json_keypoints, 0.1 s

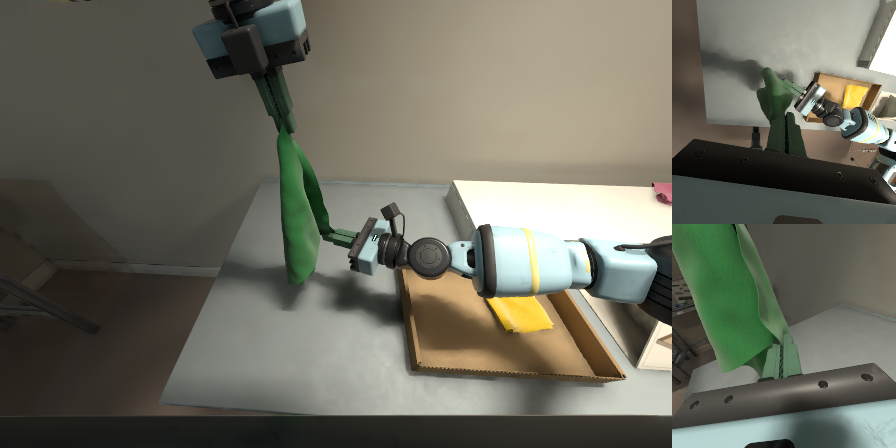R 508 15 189, 44 88 -17, 89 -45 2, 2. L 499 71 435, 5 -19 -98, -10 -98 19, 2. Base. Head 0 46. Camera 162 0 577, 70 0 -72, 0 -100 0
{"right": {"points": [454.6, -90.9, 209.3, 498.1, 19.5, 188.4, 517.7, 9.7, 188.8]}, "left": {"points": [493.5, 93.9, 552.9, 498.3, 60.0, 437.4, 500.5, 81.3, 433.3]}, "base": [0.0, 0.0, 0.000], "head": [-0.001, 0.798]}

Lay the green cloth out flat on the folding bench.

{"right": {"points": [452.8, -98.6, 226.0, 491.6, 11.5, 195.5, 514.2, 1.0, 196.4]}, "left": {"points": [487.9, 108.7, 551.3, 492.5, 73.7, 436.2, 494.6, 93.2, 432.1]}, "base": [-0.1, 0.1, 0.000]}
